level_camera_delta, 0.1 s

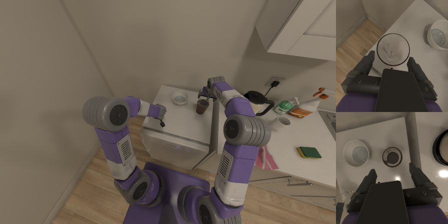R 271 584 540, 12 91 40, 96 0 -28, 94. L -83 662 479, -15 79 60, 97 1 23, 94. Camera 1659, 0 81 58, 100 0 0

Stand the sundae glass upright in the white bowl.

R500500500500500500501 L495504520500500500500
